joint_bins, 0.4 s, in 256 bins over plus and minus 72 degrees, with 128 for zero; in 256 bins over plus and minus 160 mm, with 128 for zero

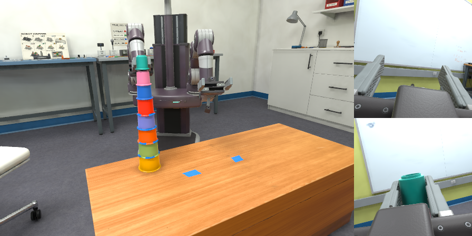R joints -21 15 28 104 0 -78 0, 585 12 442, 87 33 35, 36 -93 0, 42. L joints 12 17 43 107 -1 -101 0, 553 289 362, 90 17 41, 19 -98 0, 94. Torso joints 290. Base. Camera 1376 258 486, -94 -14 -31, -14 99 -2

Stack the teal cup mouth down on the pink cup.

128 129 129 128 128 126 128 97 128 128 128 128 128 128 128 255 128 128 128 128
